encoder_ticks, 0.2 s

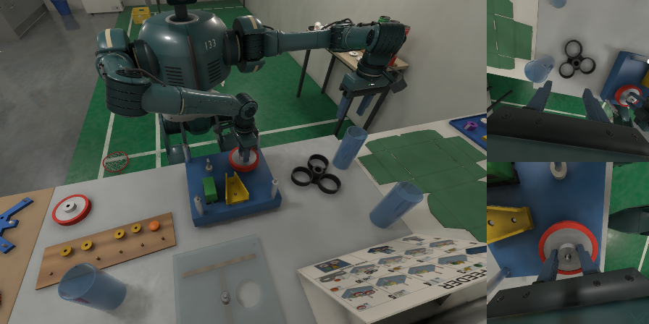R joints 102 -7 -110 97 -80 68 8, 319 105 109, 0 0 -100, -100 -5 0, 36. L joints 105 73 -85 98 97 -109 22, 417 412 292, 0 0 -100, -7 -100 0, 60. Torso joints 357. Base. Camera 826 -76 693, -62 22 -76, 32 95 1
3207,1966,796,3157,1133,2818,2136,36,3243,2882,1082,3167,3157,813,2302,60,357,0,0,2048

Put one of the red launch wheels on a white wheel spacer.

3207,1966,796,3157,1132,2818,2136,52,3243,2883,1082,3167,3157,813,2302,60,357,0,0,2048
